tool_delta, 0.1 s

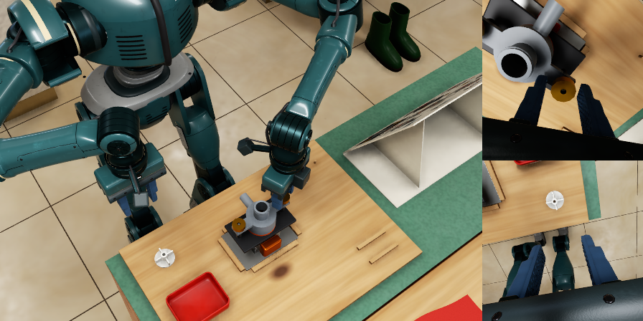R -187 873 534, 0 100 0, -82 0 -57, 44. L 90 965 605, 0 100 0, 53 0 85, 37. Base. Camera 1103, 0 81 58, 100 0 0

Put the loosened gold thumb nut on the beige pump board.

R500500500500500500500 L500500499500500551500 B500500500
